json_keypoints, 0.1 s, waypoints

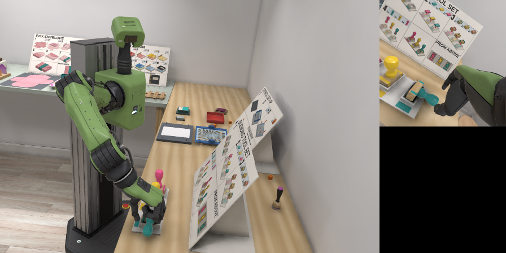R 556 -485 82, -2 4 -100, 89 46 0, 27, tips 15 18 124, 15 76 126, 6 43 74, -10 40 66. Base. Camera 975 -1087 675, -43 82 -39, 86 50 10
{"arm": {"points": [558.9, -489.8, 201.7, 535.4, -495.4, 81.9, 576.8, -474.1, 81.8], "thumb": [15.0, 17.9, 124.5], "index": [15.0, 75.7, 125.5], "middle": [6.0, 43.2, 73.9], "ring": [-9.8, 40.2, 66.1]}, "base": [0.0, 0.0, 0.000]}

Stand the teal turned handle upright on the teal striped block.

{"arm": {"points": [559.1, -489.4, 198.7, 536.0, -495.2, 78.8, 576.5, -473.8, 78.8], "thumb": [15.2, 17.9, 124.6], "index": [14.9, 75.9, 125.5], "middle": [6.3, 43.3, 73.9], "ring": [-9.8, 39.9, 66.1]}, "base": [-0.1, 0.0, 0.000]}
